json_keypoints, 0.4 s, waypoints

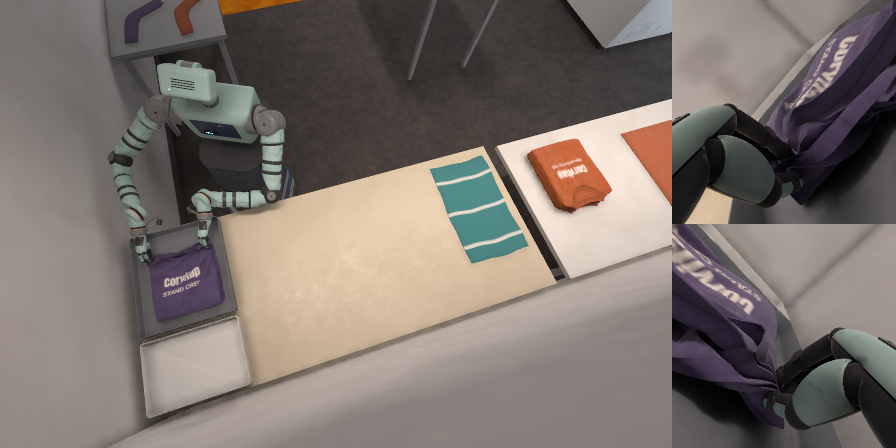R 672 -222 40, 43 11 -90, 87 23 44, 1, tips 15 35 103, 18 49 106, 4 48 105. L 571 2 40, 43 9 -90, -88 -18 -44, 4, tips 12 -33 103, 17 -50 106, 4 -49 106. Base. Camera 902 592 1430, -34 -2 -94, -13 99 3
{"right": {"points": [620.7, -235.9, 147.5, 663.1, -224.5, 35.3, 681.4, -219.7, 44.7], "thumb": [15.1, 35.2, 103.0], "index": [18.0, 49.4, 105.9], "middle": [4.1, 48.4, 105.5]}, "left": {"points": [518.8, -8.3, 147.5, 560.2, 0.1, 34.5, 581.0, 4.3, 44.9], "thumb": [12.0, -33.3, 103.5], "index": [16.9, -49.9, 105.7], "middle": [4.2, -49.3, 105.7]}, "base": [0.0, 0.0, 0.000]}

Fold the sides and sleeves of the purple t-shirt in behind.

{"right": {"points": [625.2, -235.1, 151.2, 648.3, -228.8, 31.8, 686.1, -218.8, 47.0], "thumb": [11.7, 18.8, 104.0], "index": [17.8, 57.5, 104.4], "middle": [3.3, 57.1, 104.9]}, "left": {"points": [522.1, -8.6, 151.0, 546.4, -2.6, 31.8, 584.3, 5.2, 47.2], "thumb": [13.4, -19.7, 104.4], "index": [17.5, -57.5, 105.1], "middle": [2.7, -58.1, 105.0]}, "base": [-0.2, -0.1, 0.000]}
